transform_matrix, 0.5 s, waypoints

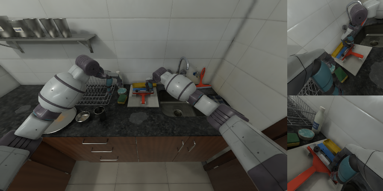R 890 -57 76, 0 0 -100, 94 35 0, 19, tips 22 40 153, 34 79 154, 9 79 155. L 729 207 217, 0 0 -100, -91 42 0, 87, tips 22 -5 153, 30 -111 155, 6 -112 154. Base. Head 0 42. Camera 180 0 645, 74 0 -67, 0 -100 0
right matrix: -0.352 0.936 -0.002 0.890 0.936 0.352 0.003 -0.057 0.004 -0.001 -1.000 0.076; gripper: 0.019; thumb: 0.022 0.040 0.153; index: 0.034 0.079 0.154; middle: 0.009 0.079 0.155
left matrix: -0.417 -0.909 -0.002 0.729 -0.909 0.417 0.000 0.207 0.001 0.001 -1.000 0.217; gripper: 0.087; thumb: 0.022 -0.005 0.153; index: 0.030 -0.111 0.155; middle: 0.006 -0.112 0.154
base: 0.000 0.000 0.000
head: -0.002 0.735

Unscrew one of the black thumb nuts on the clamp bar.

right matrix: 0.141 0.990 -0.010 0.889 0.990 -0.141 0.009 -0.054 0.008 -0.011 -1.000 0.077; gripper: 0.026; thumb: 0.022 0.035 0.153; index: 0.034 0.083 0.154; middle: 0.009 0.083 0.155
left matrix: -0.416 -0.909 0.002 0.729 -0.909 0.416 -0.002 0.207 0.001 -0.003 -1.000 0.217; gripper: 0.086; thumb: 0.022 -0.003 0.153; middle: 0.006 -0.111 0.154
base: -0.001 0.000 0.000
